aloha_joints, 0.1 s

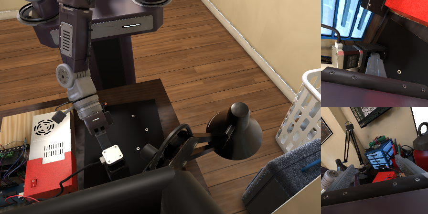R joints 71 54 118 77 88 22, 388 -355 247, 85 52 -7, 49 -84 -25, 110. L joints -45 69 85 85 -41 55, 545 -63 58, 73 19 -66, -64 -17 -75, 0. Torso joints 655. Camera 862 -24 645, -62 19 -77, 29 96 0
[-0.790, 1.205, 1.485, 1.488, -0.707, 0.957, 0.00, 1.235, 0.949, 2.053, 1.350, 1.530, 0.384, 1.00, 0.655]

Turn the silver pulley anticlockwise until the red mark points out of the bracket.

[-0.793, 1.213, 1.464, 1.501, -0.708, 0.940, 0.00, 1.235, 0.950, 2.053, 1.350, 1.530, 0.385, 1.00, 0.655]
